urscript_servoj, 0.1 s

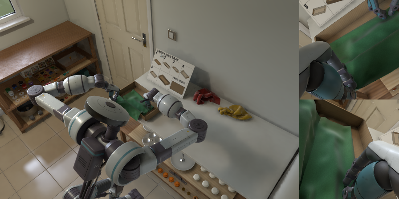R joints 119 16 -91 103 66 -55 31, 656 245 826, 0 0 -100, 47 88 0, 4, tips 22 46 153, 30 70 155, 6 70 154. L joints 115 105 -81 135 78 -64 31, 483 470 878, -17 1 -98, -98 4 17, 0, tips 21 -45 154, 30 -63 155, 6 -62 154. Torso joints 306. Base. Camera -260 -816 2293, 47 53 -71, 71 -70 -6
servoj([2.0797, 0.2729, -1.5936, 1.7891, 1.1492, -0.9672, 0.5410]) # right
rq_move(247) # right
set_thumb([0.022, 0.046, 0.153]) # right
set_index([0.030, 0.070, 0.155]) # right
set_middle([0.006, 0.070, 0.154]) # right
servoj([2.0109, 1.8296, -1.4165, 2.3492, 1.3588, -1.1215, 0.5390]) # left
rq_move(255) # left
set_thumb([0.021, -0.045, 0.154]) # left
set_index([0.030, -0.063, 0.155]) # left
set_middle([0.006, -0.062, 0.154]) # left
set_torso([0.306])
set_base([0.000, 0.000, 0.0000])

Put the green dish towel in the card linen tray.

servoj([2.0765, 0.2726, -1.5950, 1.7879, 1.1457, -0.9656, 0.5408]) # right
set_index([0.029, 0.070, 0.155]) # right
set_middle([0.006, 0.071, 0.155]) # right
set_thumb([0.023, -0.066, 0.147]) # left
set_index([0.029, -0.049, 0.150]) # left
set_middle([0.006, -0.056, 0.151]) # left
set_base([0.000, 0.000, 0.0002])
